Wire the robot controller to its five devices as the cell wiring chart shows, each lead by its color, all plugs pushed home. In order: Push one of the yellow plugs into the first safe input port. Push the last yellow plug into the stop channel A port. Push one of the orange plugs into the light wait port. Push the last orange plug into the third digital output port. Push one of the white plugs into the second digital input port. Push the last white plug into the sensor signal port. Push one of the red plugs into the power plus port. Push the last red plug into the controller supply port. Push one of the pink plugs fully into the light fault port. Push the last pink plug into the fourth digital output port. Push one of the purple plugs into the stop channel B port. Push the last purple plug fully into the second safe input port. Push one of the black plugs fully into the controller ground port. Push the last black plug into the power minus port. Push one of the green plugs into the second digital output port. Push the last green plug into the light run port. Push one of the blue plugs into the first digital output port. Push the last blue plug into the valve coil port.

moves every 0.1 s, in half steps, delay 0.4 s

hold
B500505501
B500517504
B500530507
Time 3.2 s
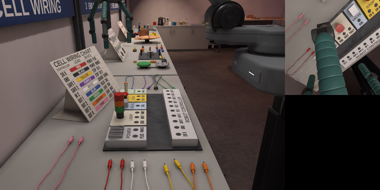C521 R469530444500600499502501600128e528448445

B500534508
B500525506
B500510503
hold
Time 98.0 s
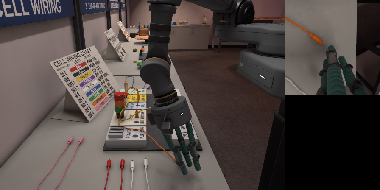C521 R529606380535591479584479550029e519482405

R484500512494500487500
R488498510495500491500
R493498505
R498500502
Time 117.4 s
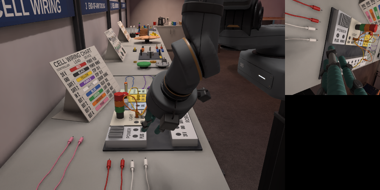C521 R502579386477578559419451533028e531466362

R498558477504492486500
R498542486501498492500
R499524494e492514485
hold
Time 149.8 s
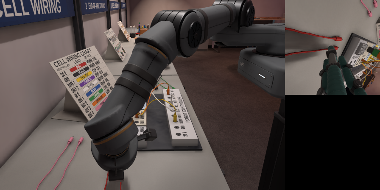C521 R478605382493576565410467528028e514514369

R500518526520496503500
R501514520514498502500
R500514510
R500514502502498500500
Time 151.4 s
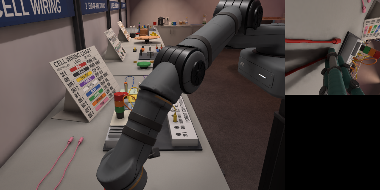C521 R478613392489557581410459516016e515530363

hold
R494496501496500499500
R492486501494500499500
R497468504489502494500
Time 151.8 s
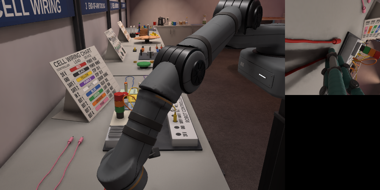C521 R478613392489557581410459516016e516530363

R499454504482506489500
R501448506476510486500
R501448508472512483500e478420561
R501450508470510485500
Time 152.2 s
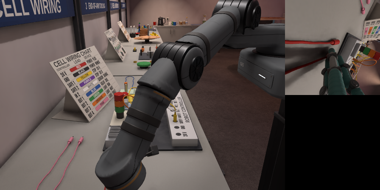C521 R477611392489559580410460517016e515528364

R500450510468510485500
R501452508468510487500
R501454508465508488500
R500456510465506488500
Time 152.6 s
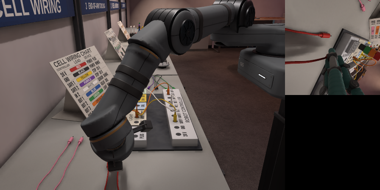C521 R477601393498573569408472527016e511510374

R502456512465506488500
R502456512465504492500
R502456512464504494500
R504458515464504496500
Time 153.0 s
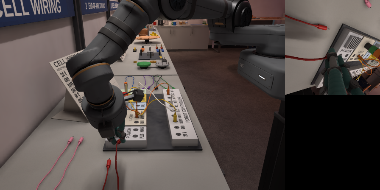C521 R477590394509587548408489538016e509494389

R505458519464502496500
R506462525464502498500e521468584
R509466532464504498500e528472590
R518478541464506500500e532480592
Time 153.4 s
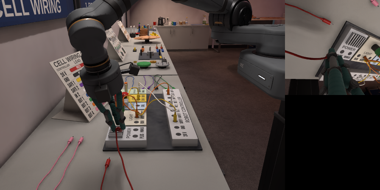C521 R478580397516596523409505541016e510481406

R522490550464506500500e533484595
R526498555464508500500
R523504556465510502500
R523514556466512507500
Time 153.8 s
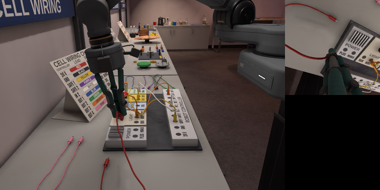C521 R479572402517599496410517540016e516473425

R522526554468512509500
R521548544471512514500
R517568531475512516500
R513572520482510513500
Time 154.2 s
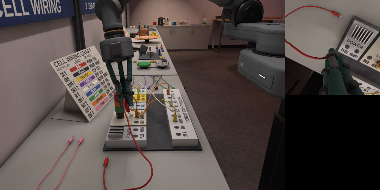C521 R484571413514594469412526539016e523471445

R508568513488506510500
R505552507495504507500
R504534503499502506500
R502516500
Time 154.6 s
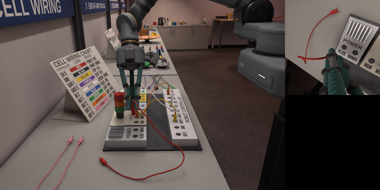C521 R488580423501586448413526541015e530477460

hold
hold
hold
R498514500498500498500
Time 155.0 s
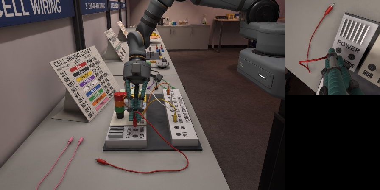C521 R489592425494582444413523543015e531486464

R496526497499500496500
R498524498499500496500
R498516500
R500510500
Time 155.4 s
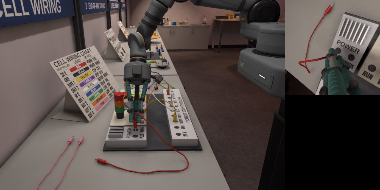C521 R489592425494583444413523543016e531486464

R502510500
R500512500
R500512500
hold
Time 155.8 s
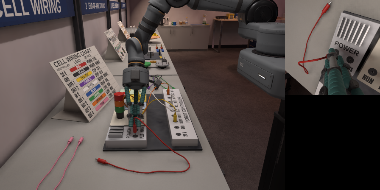C521 R488597425496582443413526542016e528490464

hold
hold
hold
R500508500
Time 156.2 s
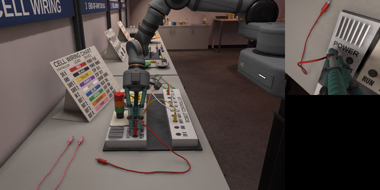C521 R488599425496582443413525543015e528492464

R500512500
R500516500
R500520502
R500522502
R500520500
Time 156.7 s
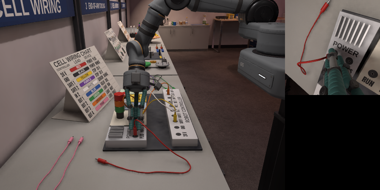C521 R489600425496582443413525543015e528493464

R500516502
hold
hold
R500506502
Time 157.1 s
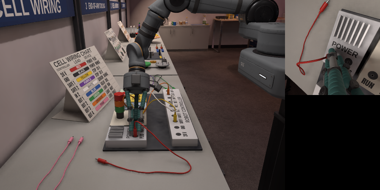C521 R488601425496581442413526542016e527495465

R500498502
R500496502
hold
R500496502
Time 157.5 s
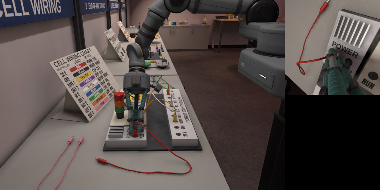C521 R489601425496581442413526542016e527495465

hold
R500496502500500500512
hold
hold
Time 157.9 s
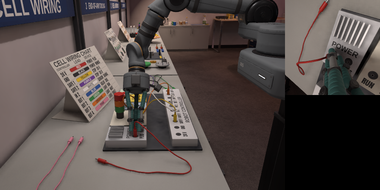C521 R489601425496582443413525543016e527494464

hold
R500500500
R501490506
R502478514
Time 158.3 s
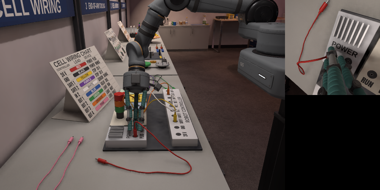C521 R488600425496582443413525543027e528493464

R502462523
R502448525504500499500
R499432520512494498500
R496420510520486499500
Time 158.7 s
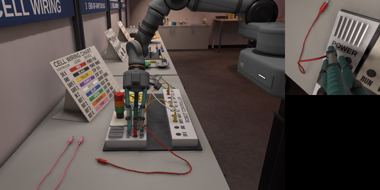C521 R489599426496582443413525543028e528492465

R492424497524480502500e510434463
R490436484528478504500e510446451
R488450474527476506500
R485464465527476508500
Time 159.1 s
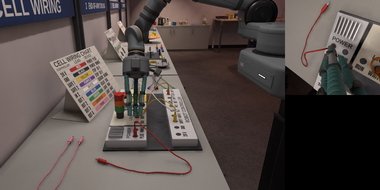C521 R489586431497586448412522542028e531482466

R482476461525476508500
R485486457525476508500
R485492455525476510500
R485496453524476512500
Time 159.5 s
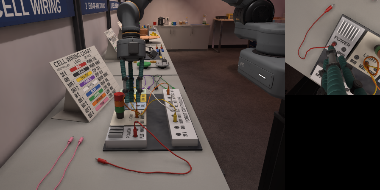C521 R487573427500594466405511530028e533469456

R483498455524476514500
R481498452522476516500
R479498452519476517500
R477500452519476517500
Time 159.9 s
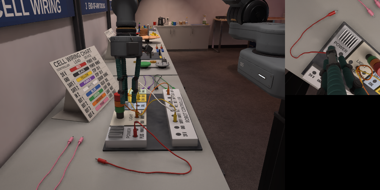C521 R483570418498599484401500513028e533464444

R481508454521476518500
R485518457521478518500
R492532464522478516500
R495540471524476514500
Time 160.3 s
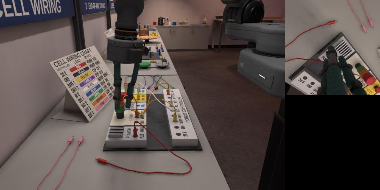C521 R479570408487599499401487494028e533464431

R498546477524478514500
R497550481524478514500
R498554486522476516500
R498556488521476518500e520564463
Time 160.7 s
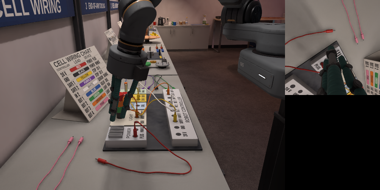C521 R476576398473595514407478471028e533469416

R499560492519478517500e523572469
R501560492518478517500
R501560494513482518500
R501556496509486518500
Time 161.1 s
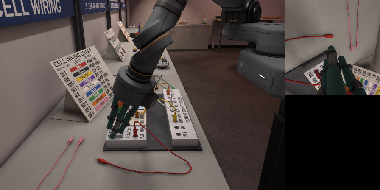C521 R475586395461589523415475453028e534477408

R502542500504492513500
R502528502501496508500
R500516502
hold
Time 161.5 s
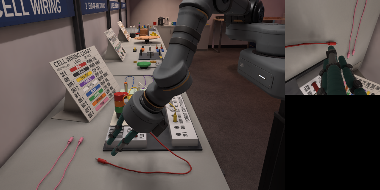C521 R475599393446580527427471438028e539493402

hold
hold
hold
hold
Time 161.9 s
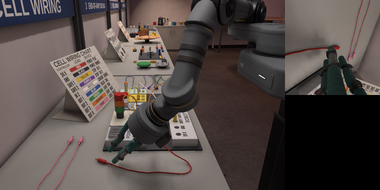C521 R475604393441576526430468436028e541501401

R500500502
hold
R500500502
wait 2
R495502503501502504500
R489506506503502509500
R478514509506502513500
R470518511509504518500
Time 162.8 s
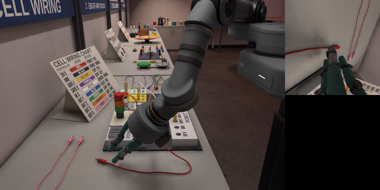C521 R475604393441577526430468436028e541500401

R464522512509506522500
R466522513511506522500
R472516512509504520500
R481512507506502513500
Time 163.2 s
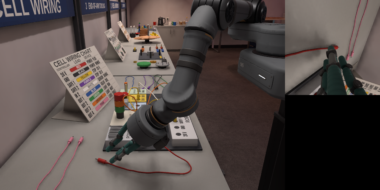C521 R473606395437572529431466436028e541505400

R491514505503502507500
R498516502
R500510498500498502500
R498510498500498500490
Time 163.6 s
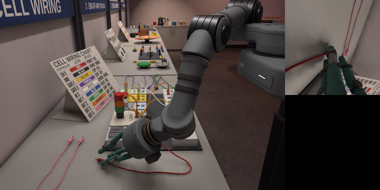C521 R465611398428559537434460436028e539520397

R498512498498498498490
R498512498498500498490
R496510497498498498489
hold
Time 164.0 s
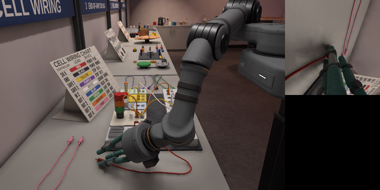C521 R464612398427556538435459436028e539522397

hold
R498506498500500500492
R498506498500500500492
R498506498500500500492
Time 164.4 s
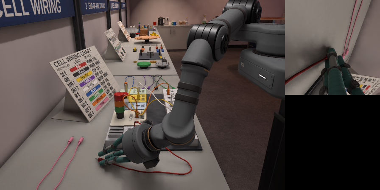C521 R464612398427557538435459436017e539522397

hold
hold
hold
R499494496499500496500
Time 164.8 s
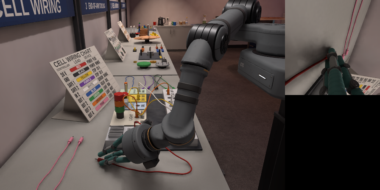C521 R464613398427557538435459436016e539522397

R499480494499502494500
R502458498499508492500
R506438501498514488500
R509422506493520483500
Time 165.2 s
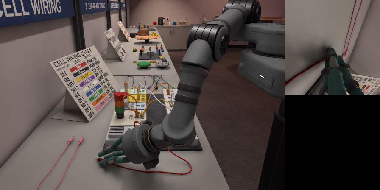C521 R464612398427557538435459436016e539523397

R511412508487522480500e487402518
R515410510483524479500
R518414513481524479500
R522422514481522479500
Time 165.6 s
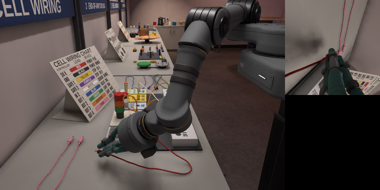C521 R465599398437565542426464444016e536507396

R528430517479520476500
R535440520480518474500
R541452523478516474500
R546468526480514472500
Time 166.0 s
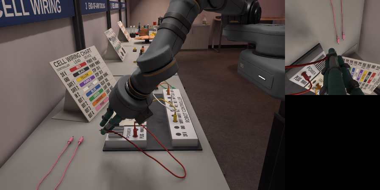C521 R469583400453578541414469460016e535490402

R552484529480514471500
R556496529480512471500e499476546
R558500530480510471500e499486546
R558502528478510470500
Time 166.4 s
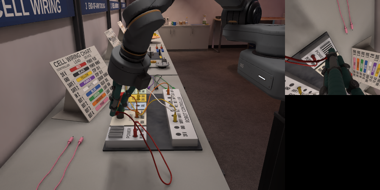C521 R477571404472591532405480475016e535474411

R558504528478512470500
R557502525476512472500
R555502525474512475500
R555502525473512477500
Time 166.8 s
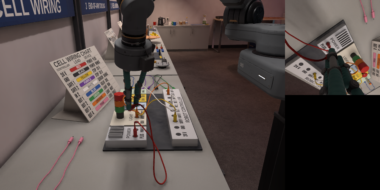C521 R489570410495598520401498485016e535467422

R553504525473512477500
R551506524471512477500
R551508524471512479500
R551516524470512483500
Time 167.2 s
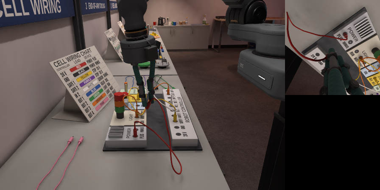C521 R501570415515599501401515492016e535465433

R553528523470512483500e503532559
R553546523470512485500
R547562522471510489500
R536568518480506497500
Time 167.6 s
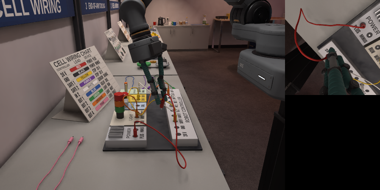C521 R512572421529593478404529496016e536465445

R524564512490502500500
R515548507
R508532503
R502514500
